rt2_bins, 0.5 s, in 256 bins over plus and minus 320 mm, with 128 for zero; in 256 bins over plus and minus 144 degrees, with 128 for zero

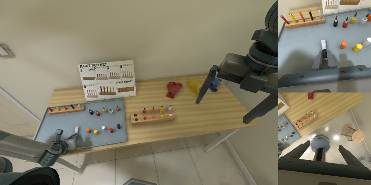R 394 -199 488, -1 0 -100, -34 -94 0, 128. L 362 485 24, 60 22 -77, 34 -94 0, 19. Base. Camera 132 16 807, 65 12 -75, 19 -98 0

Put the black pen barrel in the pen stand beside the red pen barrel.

0 128 128 128 128 128 128 0 133 120 145 120 128 131 255 128 128 128
